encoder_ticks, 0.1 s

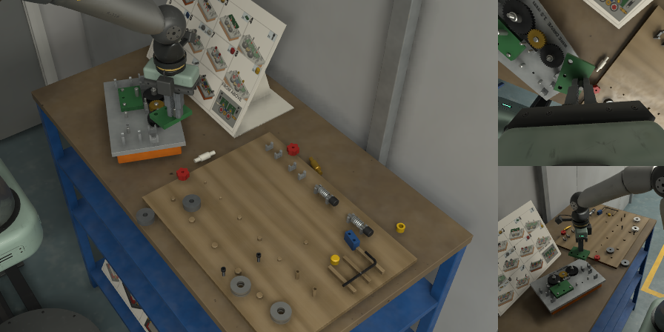R joints 12 16 2 110 -1 54 -45, 488 -82 130, -1 0 -100, 58 -82 0, 9. Torso joints 511. Base. Camera -37 -1047 1040, 43 56 -71, 80 -60 0
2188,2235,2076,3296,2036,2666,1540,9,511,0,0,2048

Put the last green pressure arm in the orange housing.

2188,2211,2120,3329,2022,2656,1381,0,511,0,0,2048
